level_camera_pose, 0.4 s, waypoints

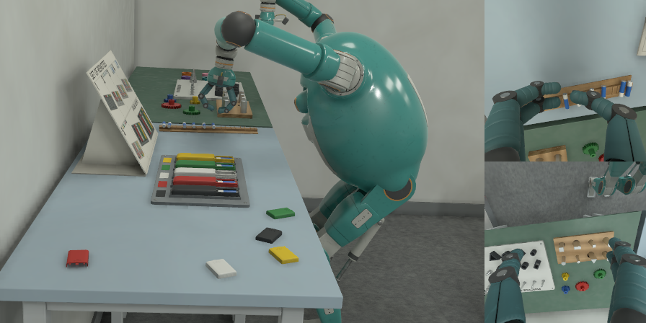R 106 307 2512, 0 100 0, -2 0 -100, 126, tips 0 -75 146, 12 74 147, -12 74 147. L -59 457 2044, -12 99 0, -99 -12 8, 12, tips 0 15 130, 12 -14 131, -12 -14 131. Base. Camera 537, 2 29 96, 100 -6 0
R526577878500600500498500400126t500500500i500500500m500500500 L485614761488599500401488508012t500500500i500500500m500500500 B500500500

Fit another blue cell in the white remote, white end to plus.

R527577878500600500498500400126 L484624774486599499402486489012
